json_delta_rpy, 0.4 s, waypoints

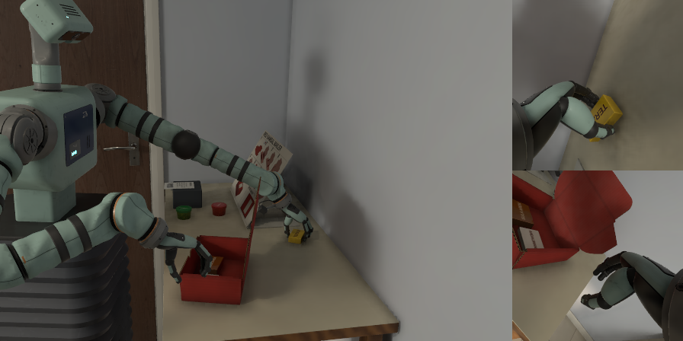R 406 -284 137, 20 -1 -98, 92 35 19, 40, tips 12 13 104, 18 66 105, 3 65 105. L 685 186 14, 6 18 -98, -95 31 0, 40, tips 13 -12 105, 18 -64 106, 3 -65 106. Base. Camera 529 -1098 610, 1 96 -28, 100 0 3

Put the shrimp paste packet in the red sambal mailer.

{"right": {"position": {"x": 0.0, "y": -0.2, "z": -0.1}, "rotation": {"roll": -0.1, "pitch": 0.0, "yaw": 0.0}, "grip": 0.50, "thumb": {"thumb_x": 0.1, "thumb_y": -0.3, "thumb_z": 0.0}, "index": {"index_x": 0.0, "index_y": 0.2, "index_z": 0.0}, "middle": {"middle_x": 0.0, "middle_y": 0.1, "middle_z": 0.0}}, "left": {"position": {"x": 1.2, "y": -1.0, "z": 9.7}, "rotation": {"roll": 0.0, "pitch": 0.1, "yaw": 0.0}, "grip": 0.28, "thumb": {"thumb_x": 2.0, "thumb_y": -23.0, "thumb_z": -5.0}, "index": {"index_x": -0.8, "index_y": 13.8, "index_z": -3.2}, "middle": {"middle_x": 0.0, "middle_y": 8.4, "middle_z": -2.5}}, "base": {"forward": -0.1, "left": 0.0, "turn_left": 0.0}}
